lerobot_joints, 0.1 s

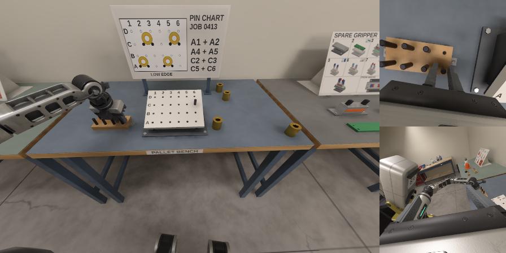R joints 87 34 -29 82 -38 88 -22, 379 -107 520, -31 94 -16, 95 28 -15, 110. L joints 62 62 -64 91 -113 75 30, 528 372 47, 32 2 -95, 6 -100 0, 25. Torso joints 377. Base. Head 6 44. Camera 122 9 434, 71 7 -70, 10 -99 0
{"right_j1.pos": 86.6, "right_j2.pos": 34.0, "right_j3.pos": -28.6, "right_j4.pos": 82.0, "right_j5.pos": -38.4, "right_j6.pos": 88.2, "right_j7.pos": -22.0, "right_grip.pos": 100, "left_j1.pos": 61.8, "left_j2.pos": 61.6, "left_j3.pos": -63.9, "left_j4.pos": 90.6, "left_j5.pos": -112.6, "left_j6.pos": 74.5, "left_j7.pos": 30.5, "left_grip.pos": 22, "t1.pos": 376.9, "forward.pos": 0.0, "left.pos": 0.0, "turn_left.pos": 0.0, "pan.pos": 5.9, "tilt.pos": 44.1}

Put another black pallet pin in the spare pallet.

{"right_j1.pos": 86.6, "right_j2.pos": 34.0, "right_j3.pos": -28.6, "right_j4.pos": 82.0, "right_j5.pos": -38.4, "right_j6.pos": 88.2, "right_j7.pos": -22.0, "right_grip.pos": 100, "left_j1.pos": 61.8, "left_j2.pos": 61.7, "left_j3.pos": -63.9, "left_j4.pos": 90.6, "left_j5.pos": -112.6, "left_j6.pos": 74.5, "left_j7.pos": 30.5, "left_grip.pos": 0, "t1.pos": 376.9, "forward.pos": -0.1, "left.pos": 0.0, "turn_left.pos": 0.0, "pan.pos": 6.1, "tilt.pos": 44.0}
